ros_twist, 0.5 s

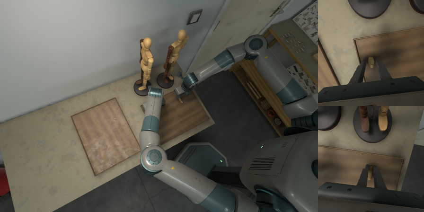R 626 -127 21, 5 -2 -100, -33 -94 1, 18. L 669 100 27, -9 3 -100, -36 -93 0, 41. Base. Camera 530 405 1028, 14 -35 -93, -73 -66 14

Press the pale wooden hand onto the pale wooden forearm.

right_twist: {linear: {x: 0.000, y: 0.000, z: 0.000}, angular: {x: 0.00, y: 0.00, z: 0.00}}
right_gripper: {position: 0.000}
left_twist: {linear: {x: 0.000, y: 0.000, z: -0.004}, angular: {x: 0.00, y: 0.00, z: 0.00}}
left_gripper: {position: 0.001}
cmd_vel: {linear: {x: 0.000, y: 0.000}, angular: {z: 0.000}}
